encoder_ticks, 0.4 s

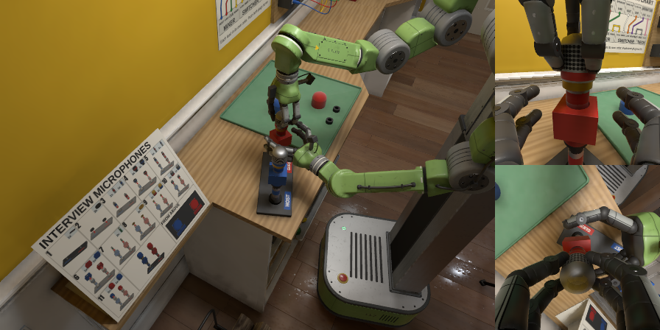R joints -28 1 55 55 123 144 24, 486 21 224, 0 0 -100, -61 79 0, 19, tips 19 -17 145, 18 18 145, -18 18 145, -18 -17 146. L joints -4 -29 25 72 131 -49 -22, 482 23 162, 77 -64 0, -64 -77 0, 100, tips 19 58 147, 18 -58 146, -18 -58 147, -18 59 147. Torso joints 847. Base. Camera 435 830 946, 12 -64 -76, -98 -20 0
1725,2055,2677,2674,3447,3683,2323,19,19,-17,145,18,18,145,-18,18,145,-18,-17,146,2007,1718,2327,2862,3533,1492,1792,100,19,58,147,18,-58,146,-18,-58,147,-18,59,147,847,0,0,2048

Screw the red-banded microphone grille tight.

1724,2060,2670,2682,3435,3698,2378,4,18,0,137,20,-7,134,-16,-8,132,-16,7,135,2007,1718,2327,2862,3534,1492,1792,100,19,58,147,18,-58,147,-18,-59,147,-18,58,147,848,0,0,2048
